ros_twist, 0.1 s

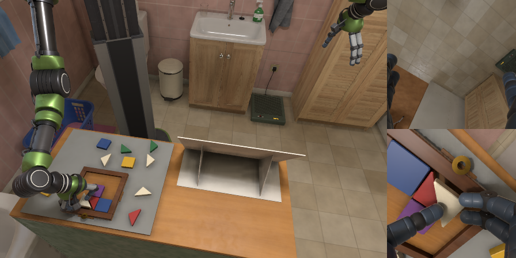R 622 -288 48, -1 1 -100, 24 -97 -1, 17, tips 0 -18 129, 12 17 131, -12 17 131. L 546 752 415, 10 10 -99, -99 0 -10, 126, tips 0 75 145, 12 -74 147, -12 -74 147. Base. Camera 1108 -77 897, -60 26 -75, 36 93 3

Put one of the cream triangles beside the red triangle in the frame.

right_twist: {linear: {x: 0.002, y: 0.005, z: -0.012}, angular: {x: 0.05, y: 0.02, z: 0.01}}
right_gripper: {position: 0.002}
right_thumb: {thumb_x: 0.000, thumb_y: 0.000, thumb_z: 0.000}
right_index: {index_x: 0.000, index_y: 0.000, index_z: 0.000}
right_middle: {middle_x: 0.000, middle_y: 0.000, middle_z: 0.000}
left_twist: {linear: {x: 0.000, y: 0.000, z: 0.000}, angular: {x: 0.00, y: 0.00, z: 0.00}}
left_gripper: {position: 0.126}
left_thumb: {thumb_x: 0.000, thumb_y: 0.000, thumb_z: 0.000}
left_index: {index_x: 0.000, index_y: 0.000, index_z: 0.000}
left_middle: {middle_x: 0.000, middle_y: 0.000, middle_z: 0.000}
cmd_vel: {linear: {x: 0.000, y: 0.000}, angular: {z: 0.00}}
